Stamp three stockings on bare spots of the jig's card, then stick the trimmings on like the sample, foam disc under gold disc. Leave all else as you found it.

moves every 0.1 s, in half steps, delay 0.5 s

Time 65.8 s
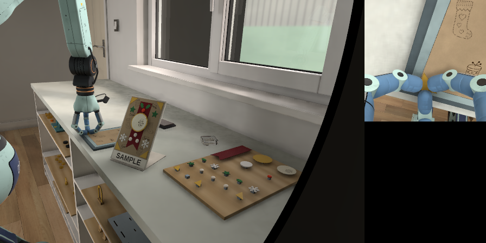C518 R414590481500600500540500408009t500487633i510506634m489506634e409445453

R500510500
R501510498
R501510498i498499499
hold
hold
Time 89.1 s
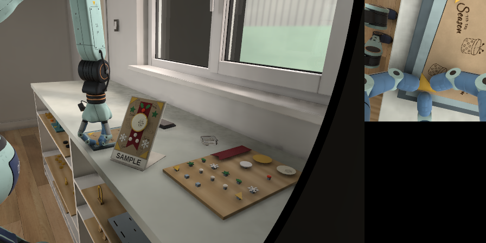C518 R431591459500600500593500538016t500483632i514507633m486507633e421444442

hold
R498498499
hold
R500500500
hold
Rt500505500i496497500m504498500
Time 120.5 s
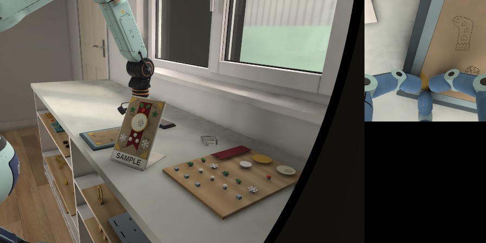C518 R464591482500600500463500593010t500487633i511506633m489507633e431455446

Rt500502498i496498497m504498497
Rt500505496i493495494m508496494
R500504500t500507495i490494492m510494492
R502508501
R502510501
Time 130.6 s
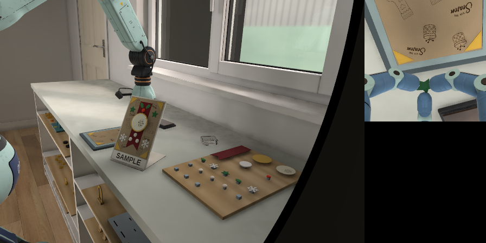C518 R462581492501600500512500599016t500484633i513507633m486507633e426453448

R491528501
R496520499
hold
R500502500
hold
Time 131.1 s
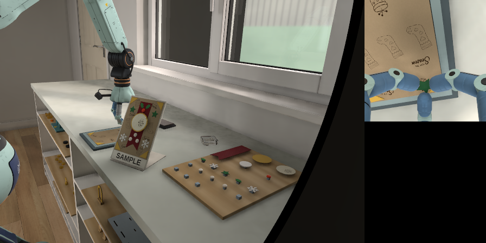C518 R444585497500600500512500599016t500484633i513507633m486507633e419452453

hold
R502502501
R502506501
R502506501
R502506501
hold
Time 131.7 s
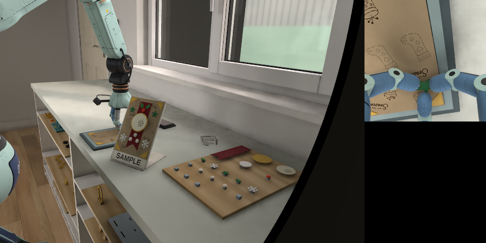C518 R443590497500600500512500599016t500484633i513507633m486507633e420454455

R500504500
hold
hold
hold
Ri499500499m501500499
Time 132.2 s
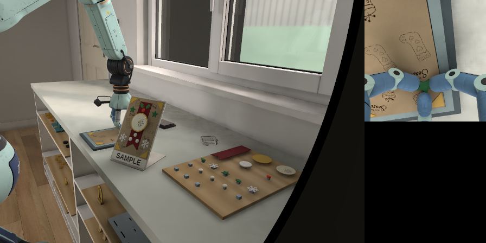C518 R443591497500600500512500599016t500484633i513507633m486507633e420455455

Rt500499500i499500500m501500500
Rt500498500i502501500m498501500
Rt500495500i504502500m496502500
hold
Rt500497500i504502500m497502500
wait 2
Rt500501500m500501500
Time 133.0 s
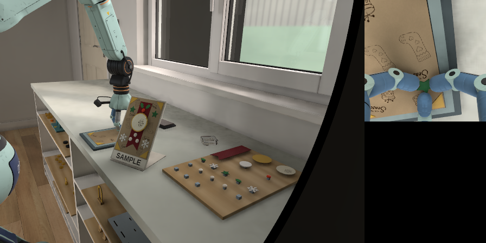C518 R443591497500600500512500599016t500483633i513507633m486507633e421456455

R502498501
R502494501
R500494500
R500496500
hold
hold
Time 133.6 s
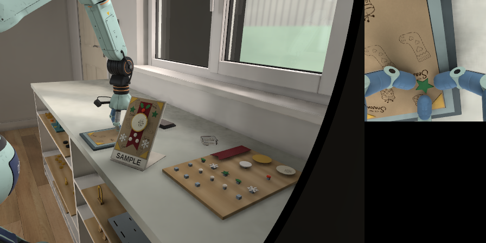C518 R443591497500600500512500599025t500479633i518510633m482510633e421456455

hold
Rt500505500i496498500m505498500
hold
Rt500505500i496498500m505497500
Rt500504500i495498500m505497500
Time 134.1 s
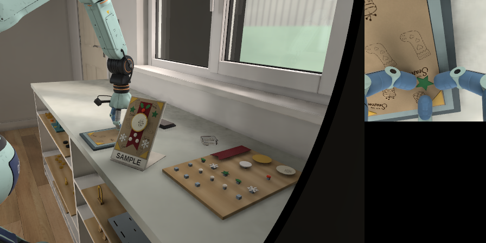C518 R443590497500600500512500599025t500480633i518510633m482510633e420455455

Rt500504500i496498500
Rt500501499i497498498m503498498
Rt500502500i498499500m501499500
Rt500501499i497498498m503498498
R501500498t500499500i501500500m500500501
R501504498t500501500i500500501
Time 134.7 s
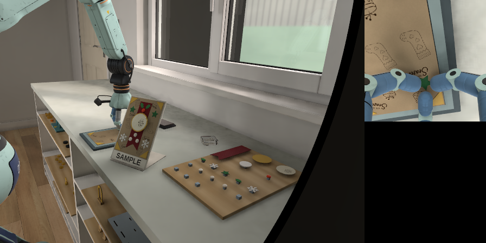C518 R443590497500600500512500599012t500486633i513507633m488507633e420455455

R501506498t500500501
R500508500i500500501
R500508500
R500508500
R498508499
hold
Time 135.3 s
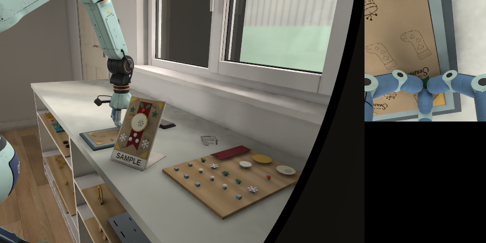C518 R443591497500600500512500599007t500488632i510506632m491505632e421455455

hold
Rt500500501
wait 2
R500494500t500486502i512507501m488508501
R505478498t500481502i515509501m484509500
R515454493t500486500i512507500m488507500
R531442486t500496499i504503500m495502500
R560460475t500502499m501500500
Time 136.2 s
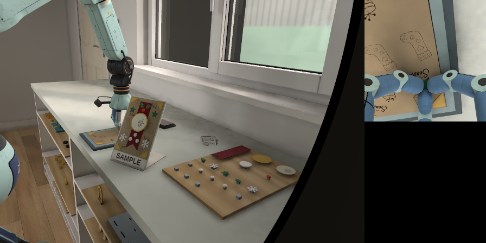C518 R443591497500600500512500599007t500489632i510506632m490505632e421456455

R586486469i499499500m501499500
R598498469
R599500474
R597498471
R599498468
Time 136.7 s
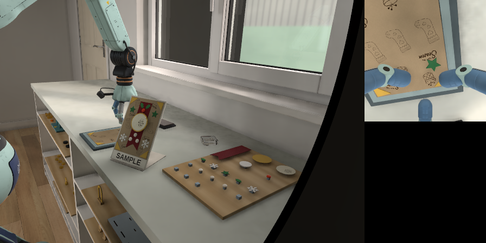C518 R449581495500600500512500599037t500473633i523513633m477513633e420450451

R596500462
R596500458
R595500455
R593502453499498497500
R589502447499494497500
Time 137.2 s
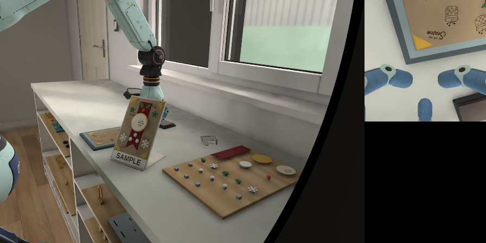C518 R475580486500600500512500599035t500475633i522512633m478512633e431454444

R583500441500488500500
R578498432500484500500
R569498425501482498500
R554504420501482498500
R549506411499480497500
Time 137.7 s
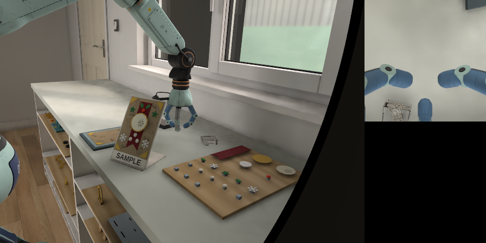C518 R501581474500600500511500599035t500475633i522512633m478512633e443463438

R541504410498480499500
R538500407500480500500
R534500406500482500500
R528500404498484499500
R520498409498484499500
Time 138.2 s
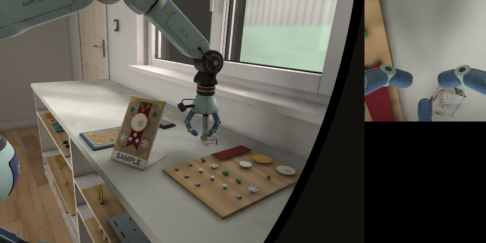C518 R520581454500600500495500600035t500475633i522512633m478512633e453469428

R513494417500486500500
R510494431
R511498445498498499500
R510504461
R504506478
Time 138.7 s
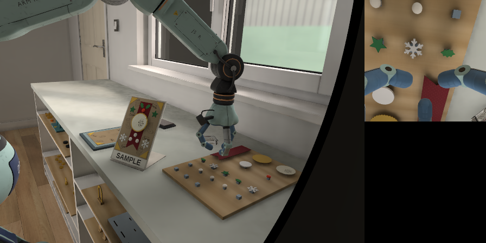C518 R530581427500600500477500597035t500475633i522512633m478512633e458471415

R502504490
hold
hold
hold
R497512501
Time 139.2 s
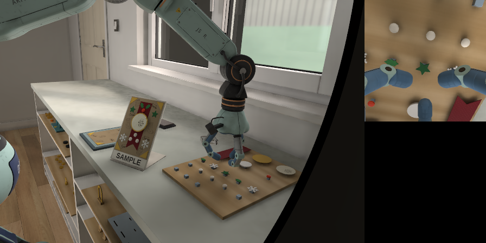C518 R532581412500600500472500596035t500475633i522512633m478512633e460471406

R497524501500498500500
R498532499
R499532497
R499526497
R500516500
R500506500501498498500
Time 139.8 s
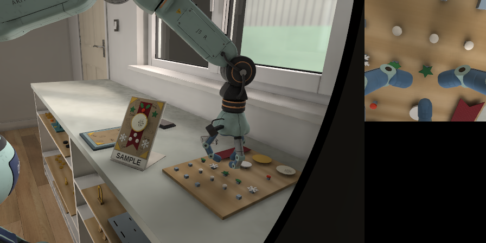C518 R532582411500600499472500596035t500475633i522512633m478512633e460471406

hold
hold
hold
Rt500504500i495498500m505498500
hold
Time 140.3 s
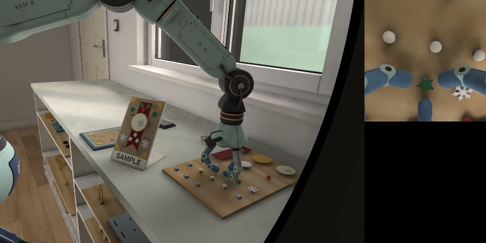C518 R532589411500600499471500596035t500475633i522512633m478512633e462476406

Rt500504500i495497500m505498500
Rt500504500i495497500m504497500
Ri496497500m504497500
Rt500504500i495497500m504497500
Rt500504500i495497500m505497500
Rt500504499i499500499m500500499
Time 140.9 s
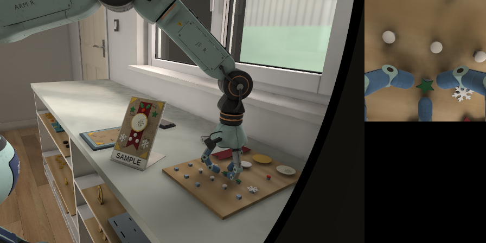C518 R532589411501600500470500596029t500478633i519511633m481511633e462475406

Rt500505500i500500499m500500499
Rt500505500
Rt500499500i499499499m501500499
Rt500500498i497498498m503499498
hold
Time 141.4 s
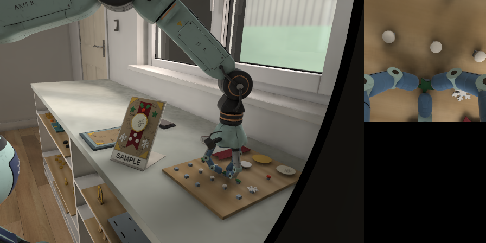C518 R532589411501600500470500596018t500483633i514508634m485508633e462475406

Rm503499499
hold
hold
Rt500501500
hold
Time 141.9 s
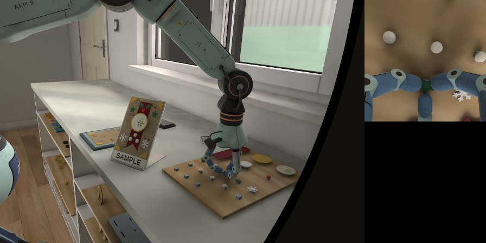C518 R532589411501600500470500596016t500485633i514508633m485508633e462475405

R501498503
hold
hold
R498500499
R498498499
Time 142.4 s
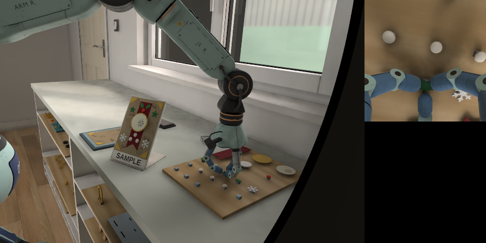C518 R532589411501600500470500596016t500485632i514508633m485508633e462475406

hold
R500498500
R500494500
R501484503
R502476507
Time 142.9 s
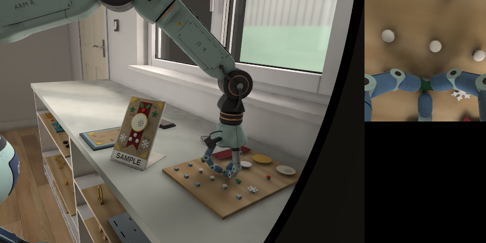C518 R532589411501600500470500596016t500485633i514508633m485508633e462475406

R497468531
R490466558m502498498
R481480582
R475498593
R472502594
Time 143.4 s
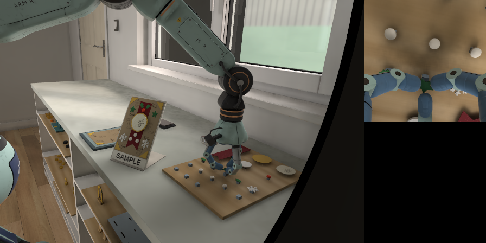C518 R532586412501600500470500596016t500485633i514508633m485508633e461474406

R471500594
R469498593
R468498595
R465498592
R461498590
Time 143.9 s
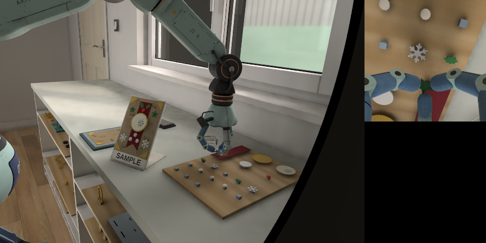C518 R528581431501600499470501596016t500485633i514508633m485508633e458470414

R454498587
R446500585
R439502580
R430502577501502503500
R422502568
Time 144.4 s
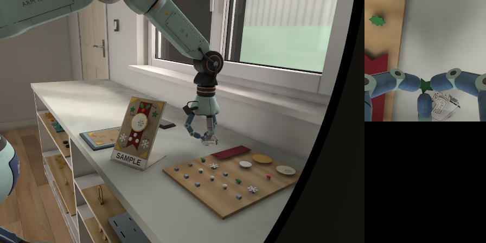C518 R518581457501600499470501596016t500485633i514508633m485508633e453469427

R416502557
R408502543
R406504526
R406502509
R405498493
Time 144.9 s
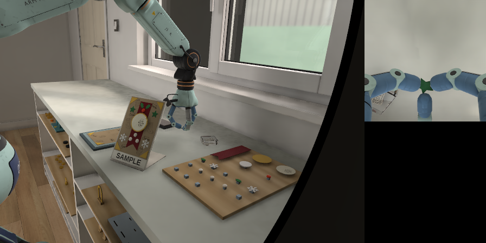C518 R502581479500600500471500596016t500485633i514508633m485508633e445467439

R412498479
R424500470
R432510469
R446522474
R463532485
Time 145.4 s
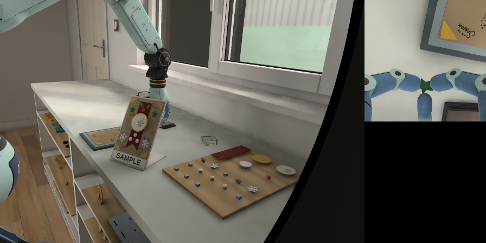C518 R476582487500600500471500596016t500485633i514508633m485508633e434458445

R481534493
R495528496
R501516498
R503508499
R500502500
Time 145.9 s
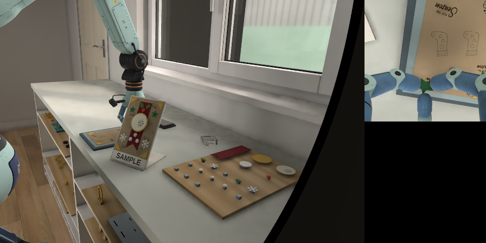C518 R457585480500600500471500596016t500485633i514508633m485508632e427449444

hold
R500500500
hold
R500502500
R500504500i498499500
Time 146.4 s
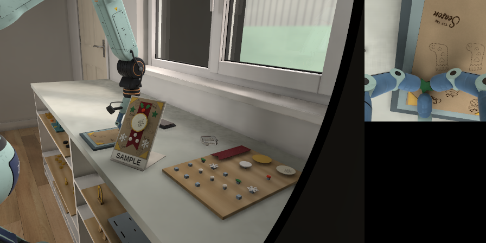C518 R456590479500600500471500596016t500485633i514508633m485508632e428452446

R498506499
R498506499
hold
R500502500
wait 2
Rt500501499i499499499m501499499
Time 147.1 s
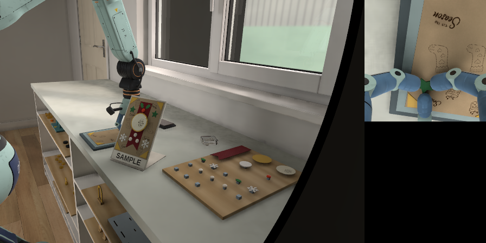C518 R456591479500600500471500596016t500485633i514508633m485508632e428453446

Rt500501500i499500500m501500500
Rt500498500i502501500m498501500
Rt500495500i504502500m496502500
Rm496502500
Rm498501500
Rt500498501i503502501
Rt500498501
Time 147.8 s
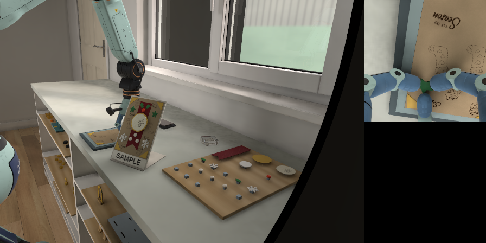C518 R456591479500600500471500596016t500485633i514507633m485508633e428453446

hold
R500498500i502501501
R500496500i502501501
R500494500
R500494500t500501500
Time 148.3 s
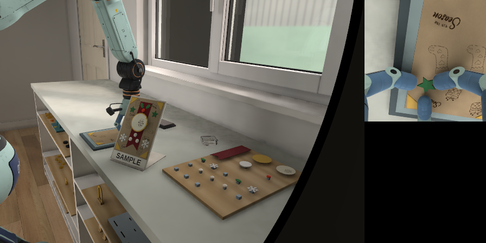C518 R456591479500600500471500596024t500480633i517509633m482510632e428453446

hold
Ri499500500
hold
hold
hold
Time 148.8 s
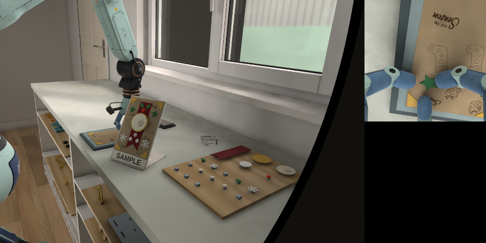C518 R456590479500600500471500596027t500479634i519511634m482510632e428452446

hold
R497498501497498490500t500505499i494497499m505498500
R496496501494498481500
R495496502496498482500t500505499
R497498503497498484500t500504500i495497500m505498500
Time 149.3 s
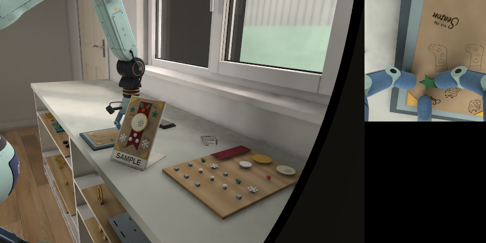C518 R456590479500600500471500596026t500480633i519511634m482510632e428452446

R497500503t500504500m504498500
R497500503499498497500t500500499i498499499m502499499
R499500504500496500500t500500499i498499498m502499499
Rt500501499
Ri498499500
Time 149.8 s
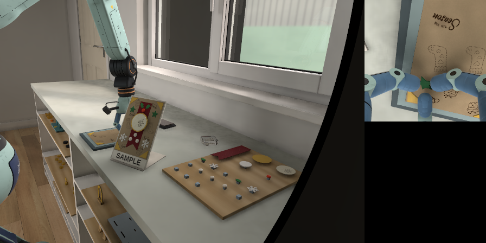C518 R455590479511599497470506595015t500485633i513508633m486508633e425451447

Rt500501500i499499500
R501502498500500506500
R501504498503500516500
R501506498505500523500
R503506499506500524500
